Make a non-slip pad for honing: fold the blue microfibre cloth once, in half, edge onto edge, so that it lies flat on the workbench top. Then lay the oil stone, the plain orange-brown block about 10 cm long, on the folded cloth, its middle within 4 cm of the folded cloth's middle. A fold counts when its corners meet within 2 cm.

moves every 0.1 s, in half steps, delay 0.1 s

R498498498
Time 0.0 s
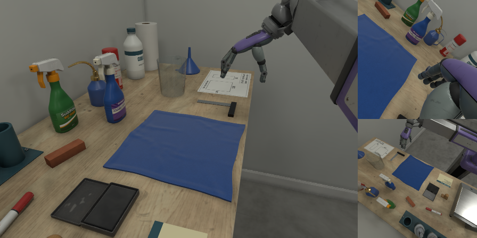C530 R547559415500600500405500531093t515490622i521603619m504605623r487605619l472601598e572513385

R490500493504506500500t500504500i500497501m500496500r500496500l500498501
R477504486508518501500t500507500i500494502m500493500r500493500l500495503
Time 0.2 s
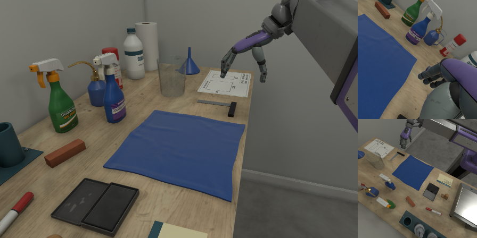C530 R547559415500600500405500531093t515490622i521603619m504605623r487605619l472601598e572513385

R454510474504528500500t500510500i500491503m500490500r500490500l500493504
R431514464498532500500t500511500i500490503m500489500r500490500l500494503
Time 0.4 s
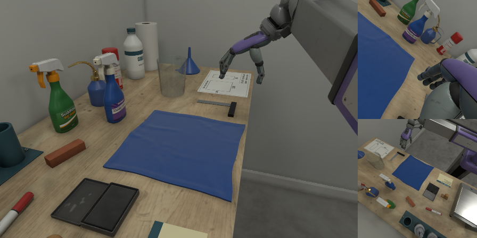C530 R545559413500600503407499538089t515495622i521599620m504600623r487600620l472598600e570513382

R409520455494540500500t500511500i500489502m500489500r500489500l501493503
R394524448496550500500t500511500i500489501m500489500r500489500l501492503
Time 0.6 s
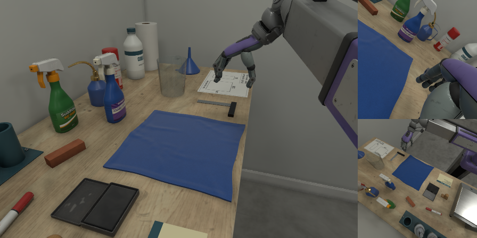C530 R537561410500600501412499548076t515502622i521593622m504593623r488594620l472594602e564515376

R386526441500558500500t500510500i500489501m500489500r500489500l500491503
R384526439502560500500t500507500i500494500m500490500r500490500l500490503
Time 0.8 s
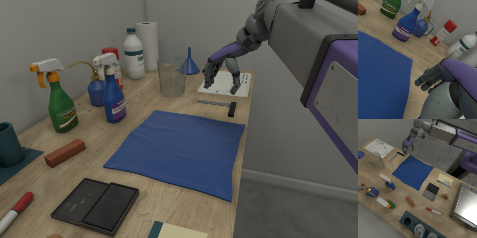C530 R527564405500600499422501563062t515508622i521586623m504586623r488586620l472589604e554517368

R386526441502560500500t500506500i500495500m500495500r500496500l500492502
R384526443500560500500t500505500i500497500m500496500r500496500l500498501
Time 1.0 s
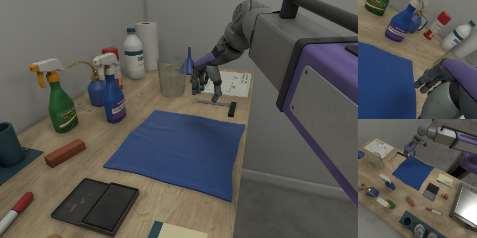C530 R516567399500600500437500578053t515513622i521581623m504580623r488580620l472583606e542519357

R382526441500562502500t500498500l500498500
R384526443502564502500t501510498i500491499m500494499l500499500
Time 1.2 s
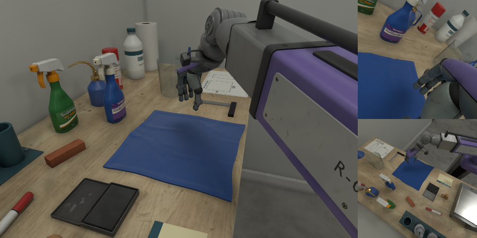C530 R504569393501600499454501589048t515516622i521579623m504579623r488579620l472581606e530522348

R388526443502566500500t500498500i500499500m500499500
R388526443500568500500t500502500m500501500
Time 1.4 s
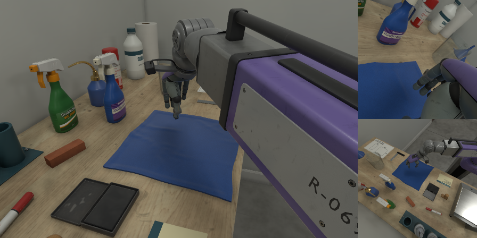C530 R493572388500600500475500597041t516519622i521575623m504576623r488578620l472580607e517524340

R390526445500564500500t500505499i500498500m500499500
R392530447500560500500t499500500i500501500m500501500
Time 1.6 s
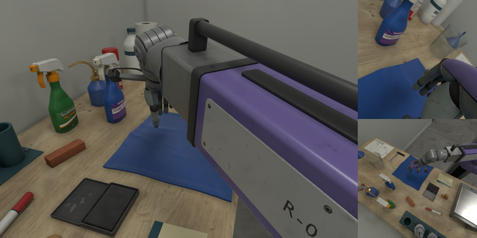C530 R483575382500600500497500600044t515517622i521577623m504577623r488578620l472580607e503526334

R403534452500550500500t500499500
R415536457500540500500
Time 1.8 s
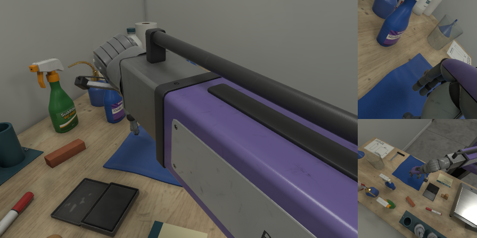C530 R472578377500600500517500599041t515520622i521576623m504576623r488578620l472580607e489529330

R436542467500526500500
R456546476500514500500
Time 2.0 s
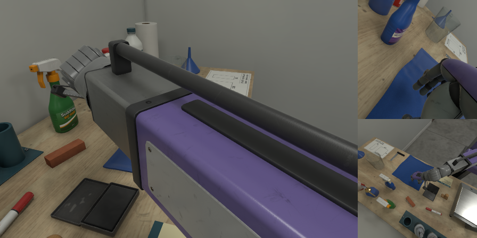C530 R464582373500600500529499596044t515518622i521577623m504577623r488578620l472580607e478532327

R477538488
R492520495
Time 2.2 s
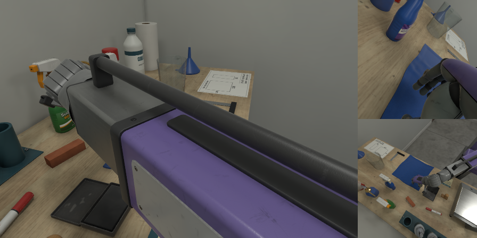C530 R460586371501600501533499595044t515518622i521577623m504577623r488578620l472580607e472536325

hold
hold
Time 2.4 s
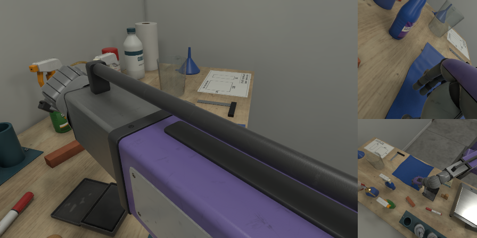C530 R460588371501600501533499595044t515518622i521577623m504577623r488578620l472580607e471538325

hold
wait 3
R502496500
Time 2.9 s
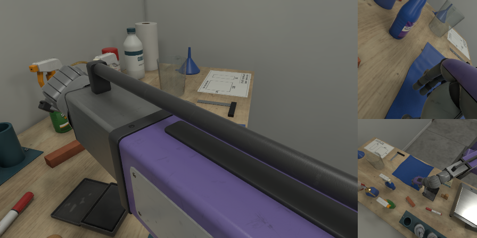C530 R460588371500600500532500595044t515518622i521577623m504577623r488578620l472580607e471538325

hold
hold
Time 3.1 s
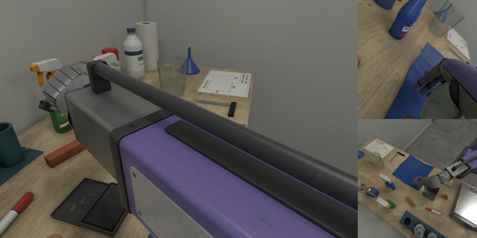C530 R460588371500600500532500595044t515518622i521577623m504577623r488578620l472580607e471538325

hold
R500516498
R500534498
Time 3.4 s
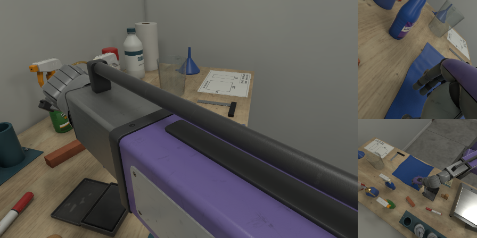C530 R460588371500600500532500595044t515518622i521577623m504577623r488578620l472580607e471538325

R500542498
R500536498500502502500
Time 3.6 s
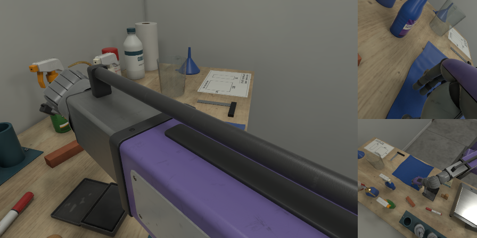C530 R460591371501600500532500595044t515518622i521577623m504577623r488578620l472580607e471540325

R500528498
R500522500
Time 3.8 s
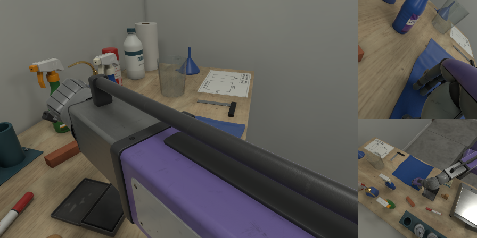C530 R460595371500600500533500595044t515518622i521577623m504577623r488578620l472580607e471543325

R500512500
hold
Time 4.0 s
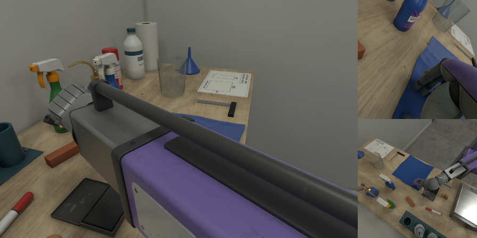C530 R460596371500600500533500594044t515518622i521577623m504577623r488578620l472580607e471545325

hold
R502508502t500502500i500496500m500497500r500496500l500488501
R502504504t500504500i500495500m500496500r500494500l500487501
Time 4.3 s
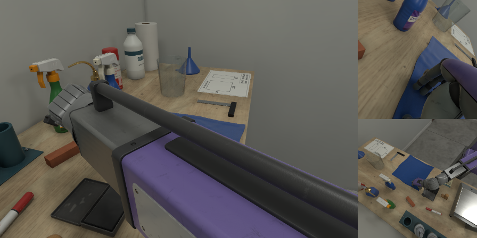C530 R460596370500600500533500594044t515518621i521577623m504577622r488578620l472580607e471545325

R502504506
R504504506i500495500m500496501r500494500l501493500
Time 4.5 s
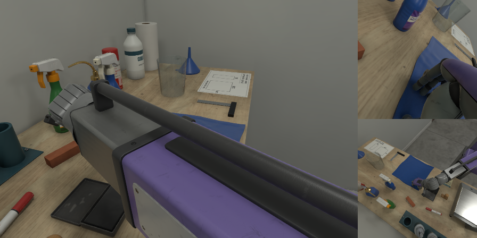C530 R460596371500600500533500594042t515518621i521575623m504576622r488575620l472571608e471545325

R504504506t500504501i500495500m500496501r500494500l500494500
R504504506i500495500m500496500r500494500
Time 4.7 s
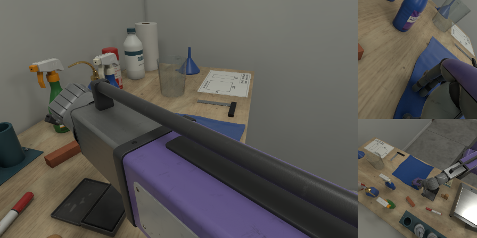C530 R460596371500600500533500594038t515520621i521573623m504573622r488572620l472567608e471545325

R504506506t500504500i500494500m500495500r500494500l500496500
R503506508t500506500i500494500m500495500r500494500l500497500
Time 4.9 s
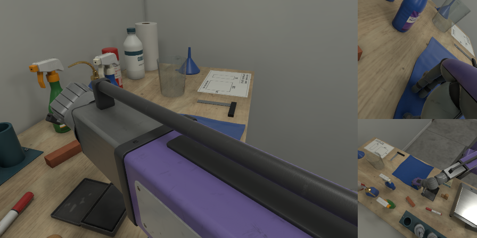C530 R460596372500600500533500594035t515521622i521570623m504571623r488567620l472563608e472545326

R503506508i500494499m500495500r500494500l500496500
R503506508t500506500i500493499m500495500r500494500
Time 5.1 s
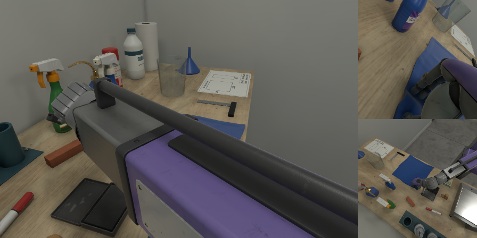C530 R461596373500600500533500594031t515522622i521567623m504568623r488564620l472561608e472545327

R504506506t501507500i500494499m500495500r500494500l500496500
R504506506i500497500m500495500r500494500l500496500
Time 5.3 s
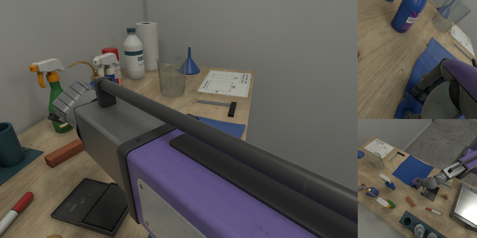C530 R461596373500600500533500594025t514524622i521564623m504565623r488560620l472559608e472545327

R502506506t501507499i500498499m500496500r500494500l500496499
R503506508t500507499i500498499m500496500r500494499l500495499
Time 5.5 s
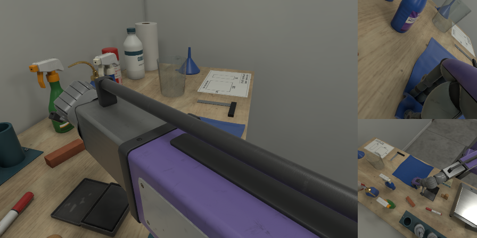C530 R461596374500600500533500594020t515526622i521561622m504562623r488556620l472556607e472544328

R503506508t500507500i500499500m500496500r500494499l500495499
R503506508i500501501m500496501r500495500l501500500
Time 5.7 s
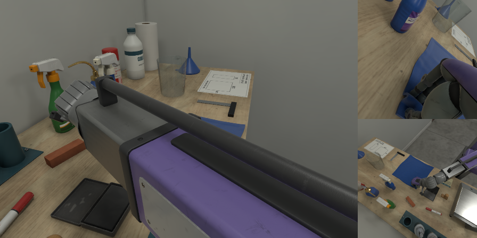C530 R461596374500600500533500594015t515529622i521559622m504559622r487553620l472554607e472545328

R503504508t501506500m500496501l500499500
R503502508t501507500i500499500m500496500l500499500
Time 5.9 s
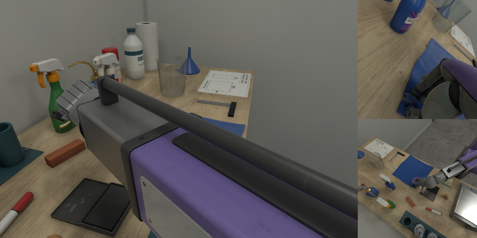C530 R461596375500600500533500594011t514532622i521559622m504557623r487549619l472551606e472545329

R503490508t501507500i500496499m500495500
R505472512500496500500t501507500i500496499m500495500
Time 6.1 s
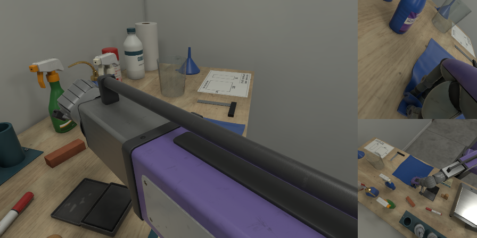C530 R462596376500600500533500594007t514535622i521559622m504554623r487548620l472551606e473544329

R508452525496490502500t500508499i500496499m500495500
R513438537492484503500t500509499m500494499
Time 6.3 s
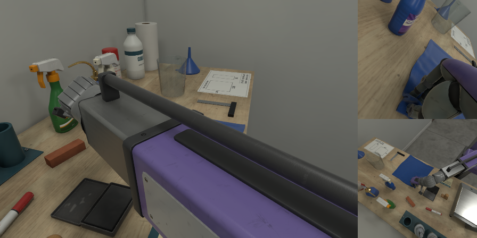C530 R462594377500600500532500595003t515536623i521557622m504553624r487548620l472550606e473543330

R518438552488478505500t500504498
R521446562486474505500i500496499m500497498
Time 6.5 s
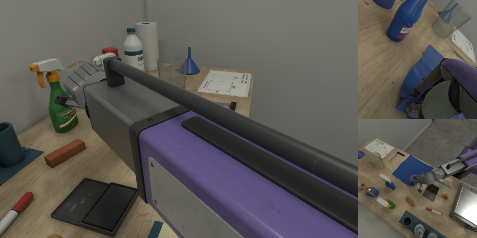C530 R463588380499600497528503596002t515537624i521556621m504552625r487548620l472550606e475537334

R524456572484472505500m501497498
R526466578482470503500i500496499
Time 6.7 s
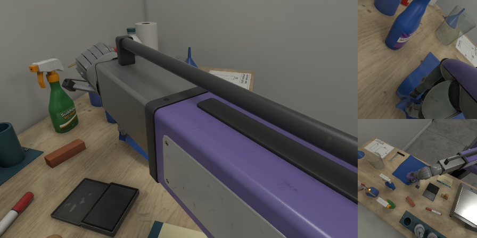C530 R465583386498600492519509598002t515536624i521555621m503551624r487548620l472550606e479532341

R528478582480470502500i500495499
R526486578482470503500
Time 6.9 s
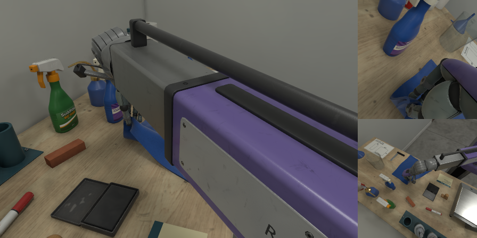C530 R467579393498599485509515598002t515535623i521554621m504551624r487548620l472550606e482528351

R516492553488480501500t500506498i500499500
Rt500512496i499496499m500496498
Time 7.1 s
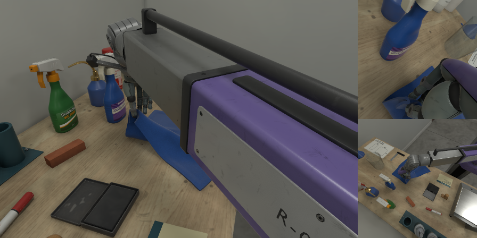C530 R469578401499598478499522598002t516535623i522553621m504551624r487548620l472550606e486525362

R502498500500498500500t501518493i499493497m500494497
Rt501521492i499491497
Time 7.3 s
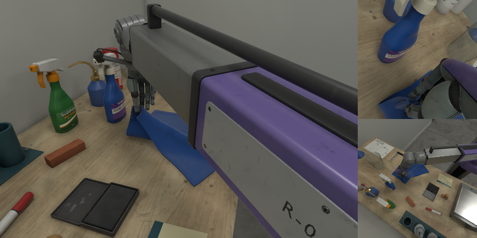C530 R470578404501597476495524597001t516535623i522553621m504551624r487548620l472550606e487524367

Rm501494497
hold
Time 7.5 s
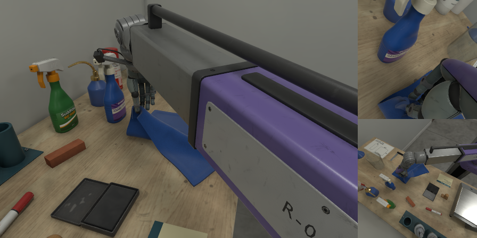C530 R470578404500597476495524597000t516536623i521553621m503550623r487548620l472550606e487524366

hold
hold
R498500498
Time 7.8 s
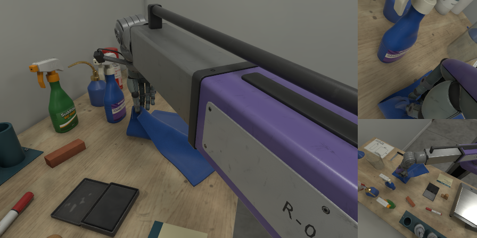C530 R470578404500597476495524597000t516537623i522553621m504551623r487548620l472550606e487525366

hold
hold
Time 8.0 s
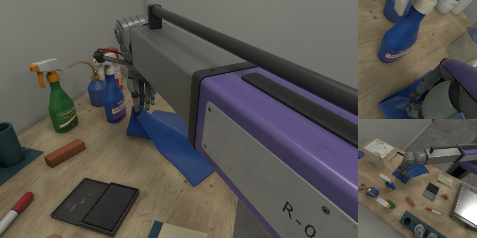C530 R470578403500597476495524597000t516537623i522553621m504551623r487548620l472550606e487525366

hold
R512504531494490500500
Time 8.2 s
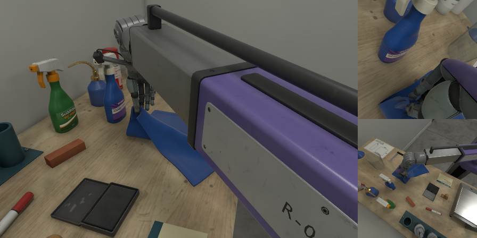C530 R470578403500597476495524597000t516537623i522553621m504551623r487548620l472550606e487525366

R519512562486478499500
R524526582484474499500
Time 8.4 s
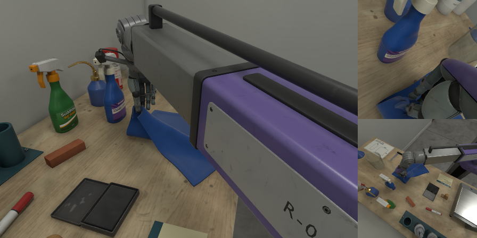C530 R471579407502597474491526596000t516537623i522553621m504551623r487548620l472550606e487525368

R522534576486478499500
R517542560490484499500
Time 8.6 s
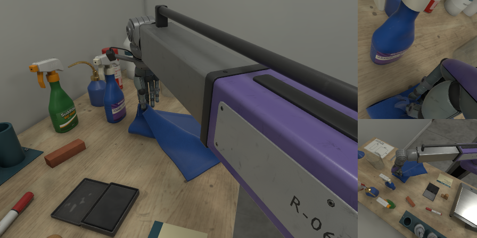C530 R473582415505595469483532593000t516537623i522553621m504551623r487548620l472550606e489526380

R515546545492488499500
R510542529496492500500
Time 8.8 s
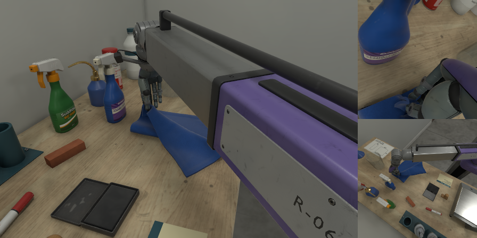C530 R475586420507594465478535591000t516537623i522553620m504550623r487548620l472550606e491529389

R507532517t501519492i499492497
Rt500512495i499498499m500500499r499506501l499505501
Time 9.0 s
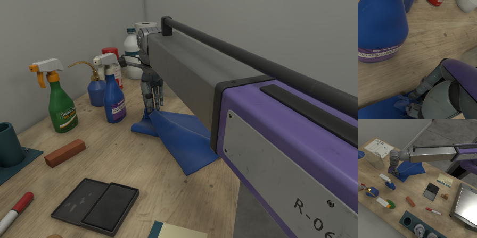C530 R476590423508593464476537590000t516537623i522553620m504550623r487548620l472550606e492533393

R500500500t499499498i500509502m500513501r499514501l499512502
Rt499490499i500513502m500516501r499523501l500518502
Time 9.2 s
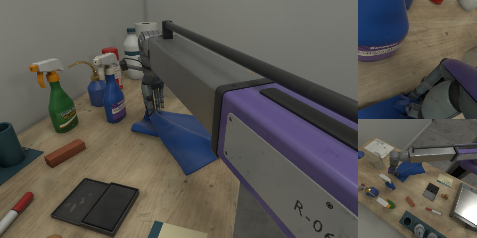C530 R476592424508593464476537590001t516537623i521553621m504552623r487551620l472553607e492535394

Rt499487499i500515502m500517499r500514499
Ri500511501r501507499l501507500
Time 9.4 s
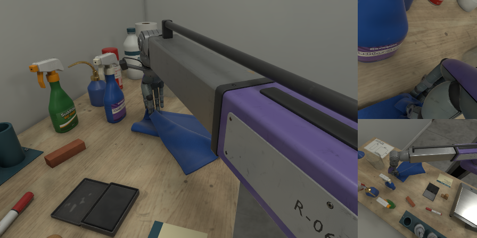C530 R476591424508593464476536590015t515532622i521562623m504563624r486565621l471564608e492535394

Rt500495500i500506500r501503499l501505500
Ri500502500m500501500l501504500
